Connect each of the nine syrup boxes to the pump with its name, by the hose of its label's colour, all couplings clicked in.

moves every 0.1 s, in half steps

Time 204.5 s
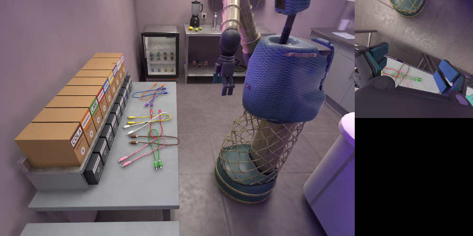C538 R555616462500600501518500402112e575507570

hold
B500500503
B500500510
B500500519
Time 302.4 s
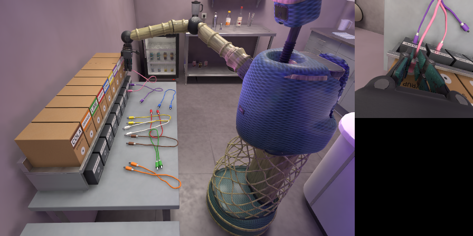C538 R403650603487599500502500400015e528575616

R468498493
R475498495
R487498498
R496498495501500497500
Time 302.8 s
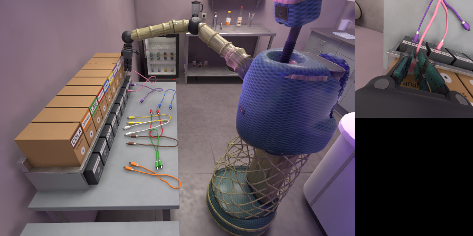C538 R403650603486599499503499400015e529575617

R498498494
R498498494
hold
R496498495
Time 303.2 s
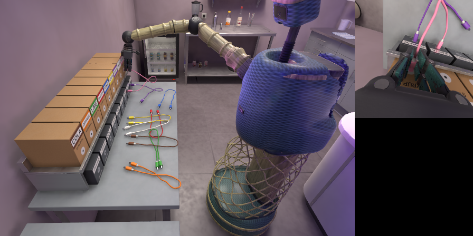C538 R403650603486599499503499400015e530575618

hold
hold
hold
hold
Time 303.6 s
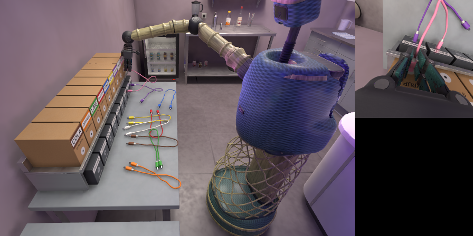C538 R403650602485599498502499400015e530575618

hold
hold
hold
hold
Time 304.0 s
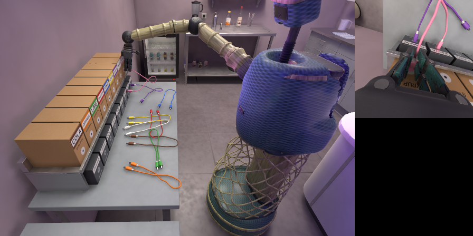C538 R403650603486599498503499400015e530575618

hold
hold
hold
R499498496503500497513
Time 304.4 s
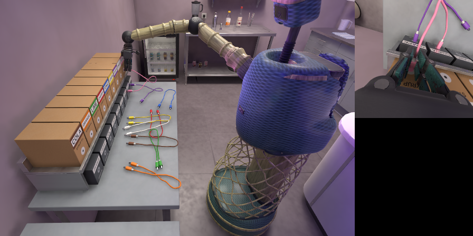C538 R403650603486599498503499400015e530575618

R496498495
hold
hold
R499498496
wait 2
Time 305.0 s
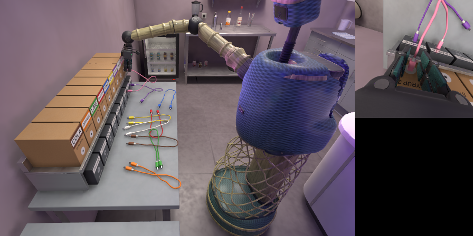C538 R402650602485599499502499400028e530575617

R512470492
R529444480503498495516e524480509
R556446453501490497500
R576470428501480497500
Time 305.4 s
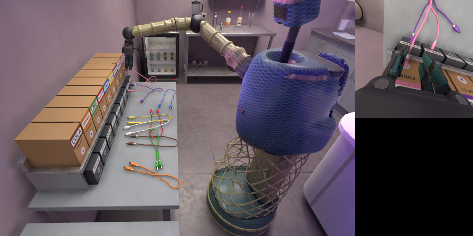C538 R409641597486599499506500400044e535571620

R583488417501468497500
R580498409499458498500e542506533
R580502407499452498500e537512530
R580502407499450498500e528510523
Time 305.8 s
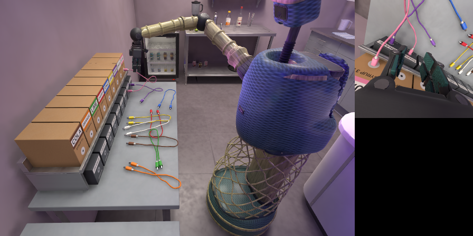C538 R426640578487599496535501406044e544571627

R580506407499448498500e523510520
R576516409499446498500e516512516
R559550427497446499500e503518510
R532582450497448499500e487530504
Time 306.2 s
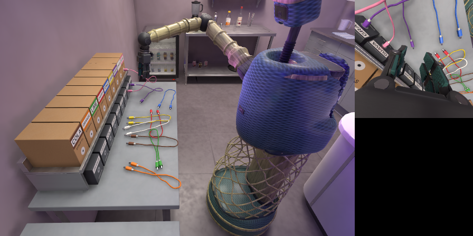C538 R442645560490599492568501427044e548573630

R501604483499450498500e475538500
R476610512499452498500e467542496
R468606525499456498500
R469594522498464501500
